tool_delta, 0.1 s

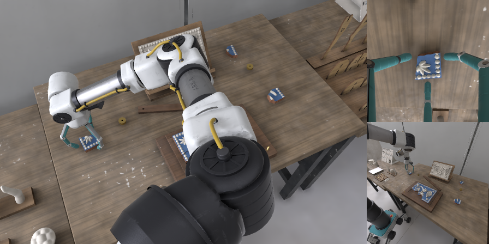R -332 978 557, 0 100 0, -5 0 -100, 76, tips 0 -45 200, 38 22 199, -38 22 200. Base. Camera 997, 0 84 55, 100 0 0

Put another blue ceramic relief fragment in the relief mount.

R500500503500500500501t500500500i500500500m500500500 B500500500
